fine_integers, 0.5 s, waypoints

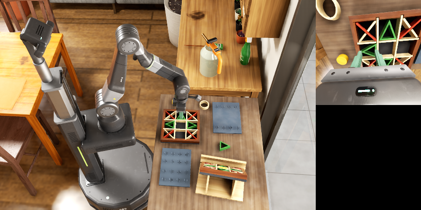R 441 -74 874, 0 -1 -100, -26 -96 1, 38. Base. Camera 206 -1106 2343, 7 60 -79, 98 -18 -6
44122,-7388,87436,31077,-4181,-16,3798,0,0,0

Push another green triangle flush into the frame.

43978,-7437,86069,31076,-4181,-25,3798,4,-5,-2
